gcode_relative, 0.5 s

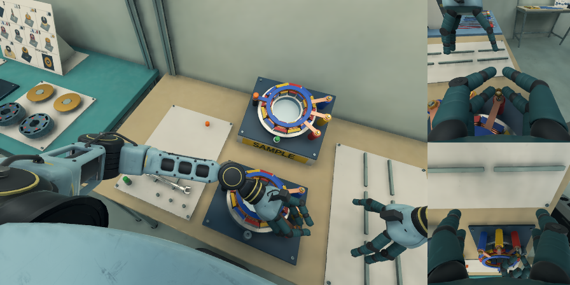R 351 -291 987, 0 26 -97, -100 1 0, 112, tips 19 -66 132, 19 66 131, -19 66 131, -19 -66 131. L 295 -140 998, -14 -93 -34, -99 15 0, 8, tips 19 13 130, 19 -11 130, -19 -13 130, -19 13 130. Base. Camera 118 25 1530, 51 21 -83, 38 -93 0

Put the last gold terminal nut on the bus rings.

T2 G91 G1 X-0.2 Y0.7 Z-2.0 A0.0 B0.0 C0.0 S7.7
